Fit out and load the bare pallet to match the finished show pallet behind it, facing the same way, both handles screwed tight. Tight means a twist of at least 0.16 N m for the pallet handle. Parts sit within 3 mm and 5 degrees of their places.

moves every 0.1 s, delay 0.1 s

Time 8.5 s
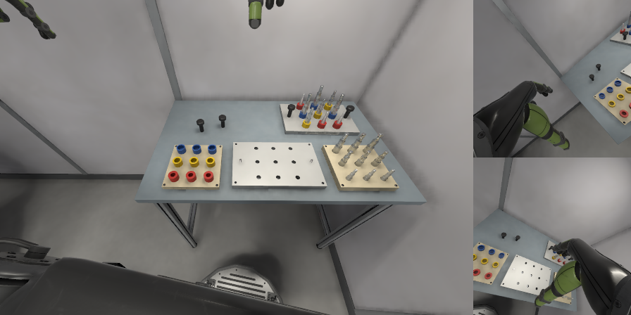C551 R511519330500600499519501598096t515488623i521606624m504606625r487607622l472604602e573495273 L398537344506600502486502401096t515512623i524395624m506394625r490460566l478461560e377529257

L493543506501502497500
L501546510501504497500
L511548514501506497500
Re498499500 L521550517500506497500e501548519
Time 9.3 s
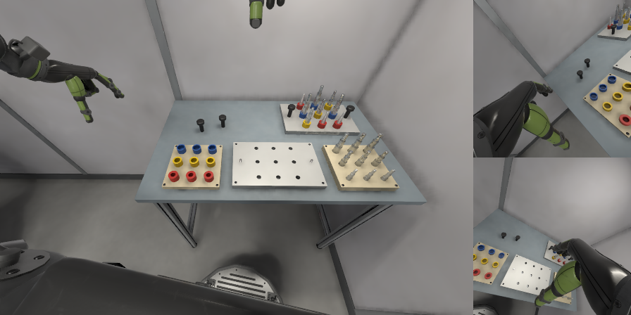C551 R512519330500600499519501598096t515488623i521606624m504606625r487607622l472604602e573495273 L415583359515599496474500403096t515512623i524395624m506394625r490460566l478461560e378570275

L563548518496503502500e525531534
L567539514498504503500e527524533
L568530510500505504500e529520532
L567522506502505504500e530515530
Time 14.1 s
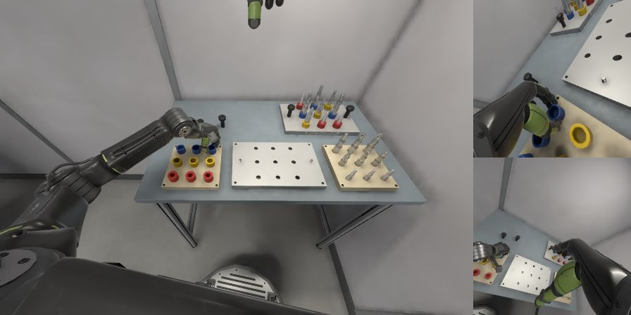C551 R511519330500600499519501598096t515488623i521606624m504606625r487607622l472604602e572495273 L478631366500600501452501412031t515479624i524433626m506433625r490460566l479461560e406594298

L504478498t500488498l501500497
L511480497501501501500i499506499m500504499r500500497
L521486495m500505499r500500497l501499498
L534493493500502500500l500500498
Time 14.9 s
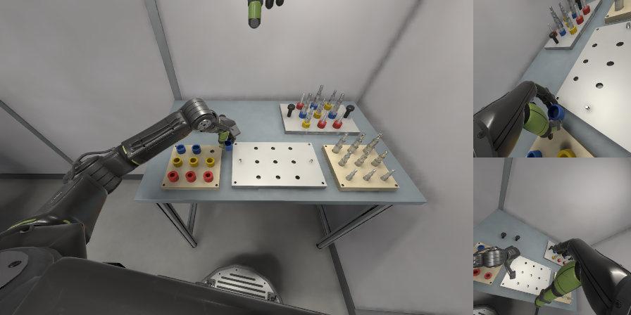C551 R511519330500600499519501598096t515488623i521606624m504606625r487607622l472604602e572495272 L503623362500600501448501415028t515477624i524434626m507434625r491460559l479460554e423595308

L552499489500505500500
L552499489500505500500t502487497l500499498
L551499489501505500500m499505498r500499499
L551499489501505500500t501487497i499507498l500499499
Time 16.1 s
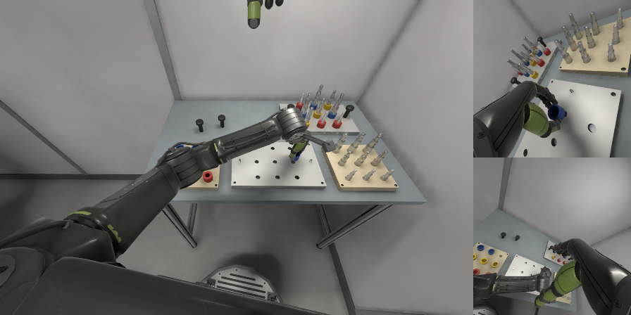C551 R511519330500600499519501598096t515488623i521606624m504606625r487607622l472604602e571495273 L556624352500600501436500424027t515476624i524434625m506434625r490458556l478458551e469592312

hold
hold
hold
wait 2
L499499499
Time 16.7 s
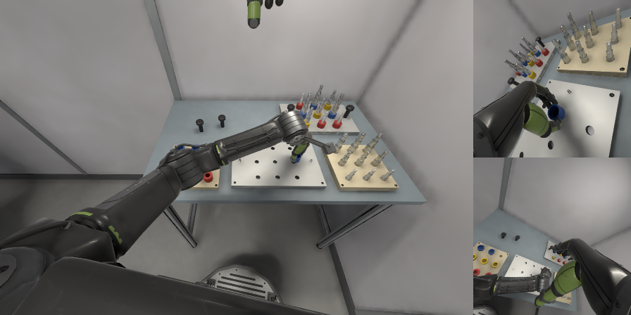C551 R511519330500600499519501598096t515488623i521606624m504606625r487607622l472604602e571495273 L557626351500600501436501424027t515476624i524434625m506434625r490458556l478458551e469593311

L498499499
hold
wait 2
L500499500
L499500501
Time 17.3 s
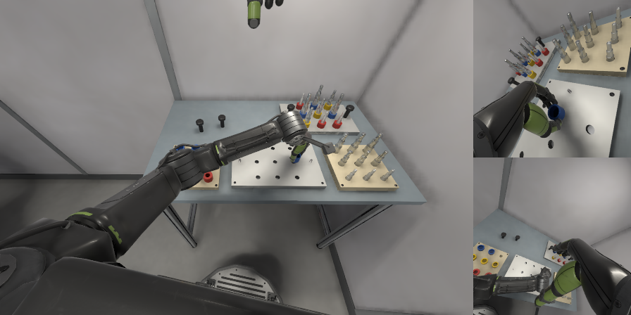C551 R511519330500600499519501598096t515488623i521606624m504606625r487607622l472604602e571495273 L557626352500600501436501424027t515476624i524434625m506434625r490458556l478458551e469593311

L499501500
L499503500
L499504499
L499504499
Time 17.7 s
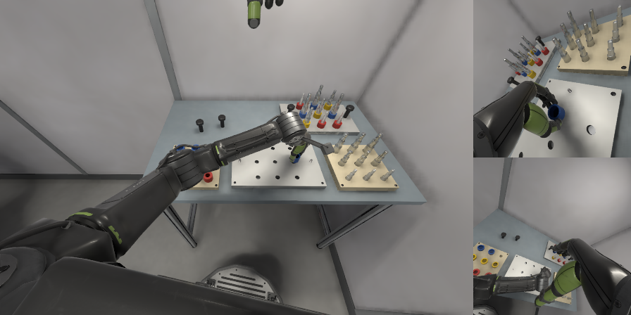C551 R511519330500600499519501598096t515488623i521606624m504606625r487607622l472604602e571495272 L557627352500600501435501424027t515476624i524434625m506434625r490458556l478458551e468593311

L499505499
L499505499
L499505499
L499504499
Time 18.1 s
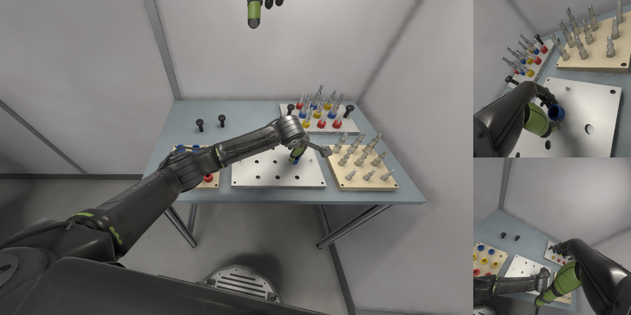C551 R511519330500600499519501598096t515488623i521606624m504606625r487607622l472604602e571495273 L556630352500600501436501424027t515476624i524434626m506434625r490458556l478458551e468595310

L499503499
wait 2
Lt500493499i500504499m500503499
L499499499t500501500i500501500m500501500
L499496499t500502500i500498500m500498500
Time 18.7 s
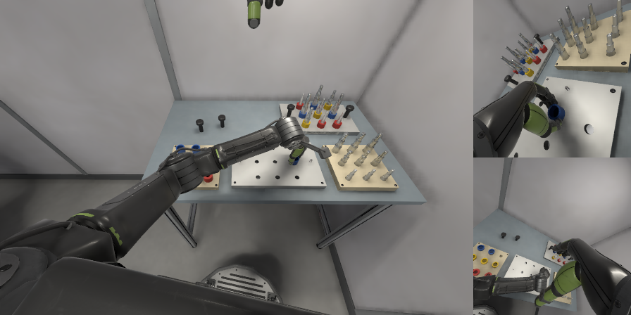C551 R511519330500600499519501598096t515488623i521606624m504606625r487607622l472604602e571495273 L556631352500600501436501424028t515477624i524433626m507434625r490458556l478458551e468595310

L499493499t500504500i500496500m500496500
L499485499t500510500i500487500m500487500r500501502l500501501
L497478500501500500500t500511500i500487500m500487500r500503503l500501503
L487479501t500506500i499491500m500491500r500502506l500501503
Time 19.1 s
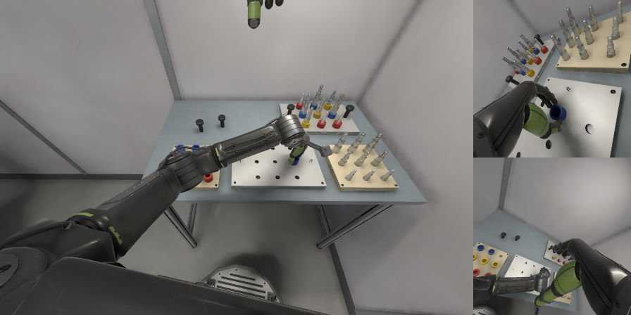C551 R511519330500600499519501598096t515488623i521606624m504606625r487607622l472604602e571495272 L556625352500600501436501424048t515486624i524422626m507423625r490459558l478459552e468593311

L476485502500499500500r500501504l501502506
L464492505r500500503l500500503
L455497506500499500500r500500502l500499503
L449499507500498500500r500500502l500500502e456503501
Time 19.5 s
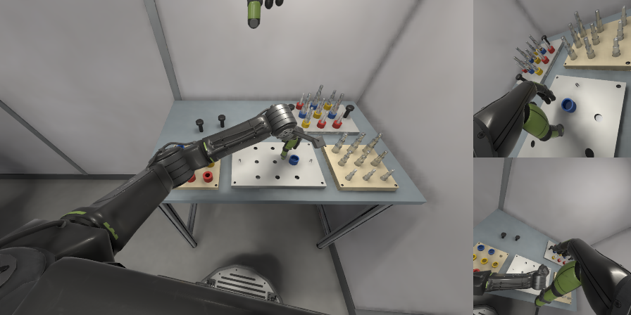C551 R511519330500600499519501598096t515488623i521606624m504606625r487607622l472604602e571495273 L542621354500600502437501423053t515487624i523419626m507420625r490460562l478460557e455594313

L448499507r500500502l501501503e455501499
L448498507500498501500r500500502e456500497
L449499506499497501500r500500502
L449498507499497500500r500500502
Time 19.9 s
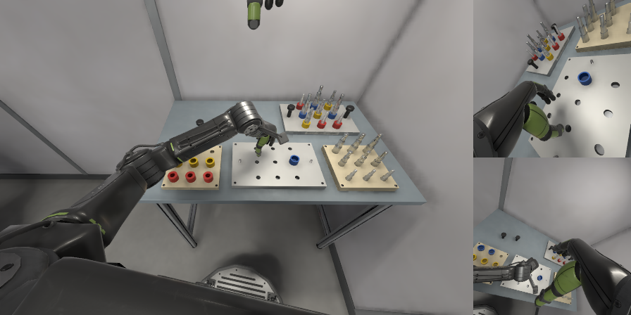C551 R511519330500600499519501598096t515488623i521606624m504606625r487607622l472604602e572495272 L522621357500600502439501421053t515487624i523419626m507420625r490460565l479461559e436595311

L449499507500497500500
L449499507500496500500
L450499507500497500500
L450499507500497501500
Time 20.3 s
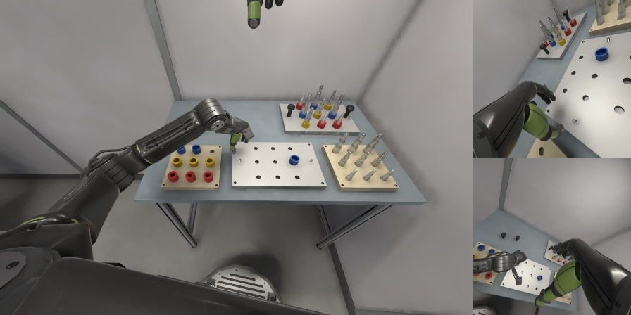C551 R511519330500600499519501598096t515488623i521606624m504606625r487607622l472604602e572495273 L497621361500600501444501417053t515487624i523419626m507420625r490460566l479461560e418594306

L450499507
L449499507500498500500
L450499506500498500500
L455501506e472488483
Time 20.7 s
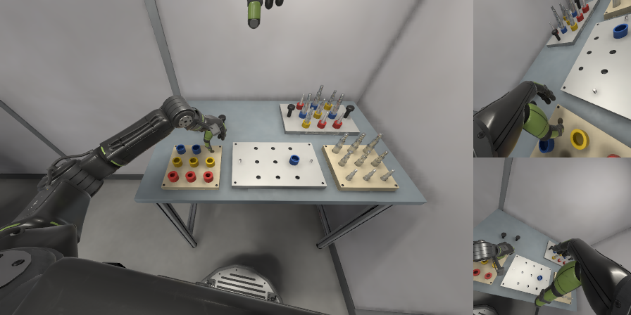C551 R511519330500600499519501598096t515488623i521606624m504606625r487607622l472604602e572495273 L477621364500600501446501416053t515487624i523419626m507420625r490460566l479461560e403590298

L462505505e478490485
L474509503500499500500e486495489
L486511501
L495508500
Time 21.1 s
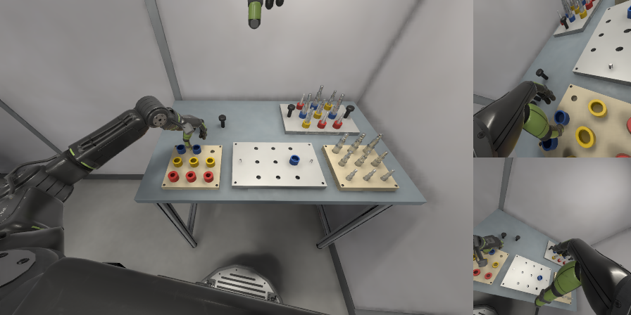C551 R511519330500600499519501598096t515488623i521606624m504606625r487607622l472604602e572495273 L463624366500600501447501415053t515487624i523419626m507420625r490460566l479461560e396588292

hold
hold
L501499499
hold
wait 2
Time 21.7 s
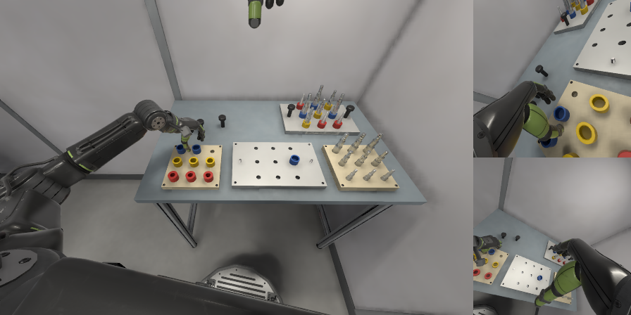C551 R511519330500600499519501598096t515488623i521606624m504606625r487607622l472604602e572495273 L462626367500600501447501415053t515487624i523419626m507420625r490460566l479461560e396588292

hold
L502498498
hold
L502499499
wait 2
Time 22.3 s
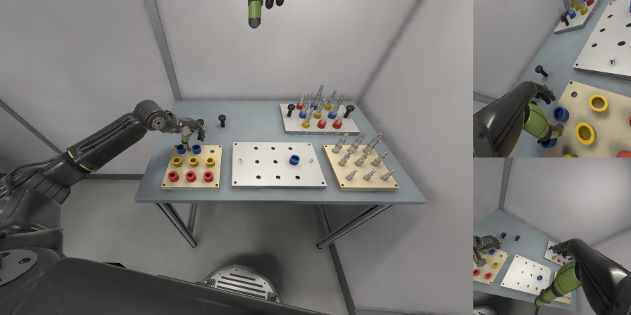C551 R511519330500600499519501598096t515488623i521606624m504606625r487607622l472604602e572495273 L462626367500600501447501415053t515487624i523419626m507420625r490460566l479461560e396588292

L500503499t500495500i500505500m500505500
L500509499
L501511499t500495500i500505500m500505500
L501510499t500496500i500506500m500505500
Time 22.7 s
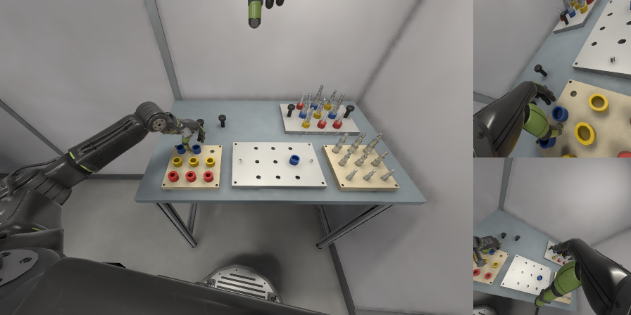C551 R511519330500600499519501598096t515488623i521606624m504606625r487607622l472604602e572495273 L462629367500600501447501415045t515483624i523423626m507424625r490460566l479461560e396589292

L501506498t500496500i500506500m500505500
L501502498t500496500i500506500m500505500
Lt500496500i500506500m500505500
L500499499t500496500i500506500m500505500
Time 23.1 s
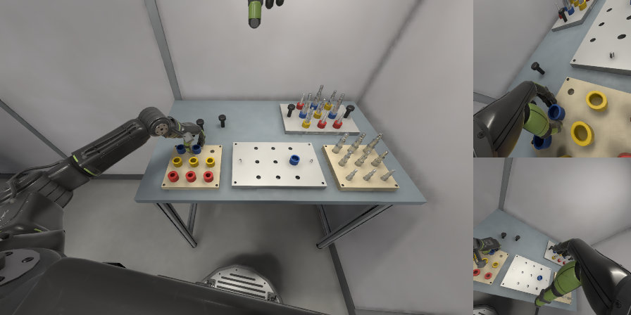C551 R511519330500600499519501598096t515488623i521606624m504606625r487607622l472604602e572495273 L462631367500600501447501415033t515478624i523431626m507431625r490460566l479461560e396590291

Lt500496500i500506500m500505500
Lt500501500i500501499m500505500
L501495499t500498500i500503499m500501500
L501491499t500492499i500505499m500502499r500500499l500500499
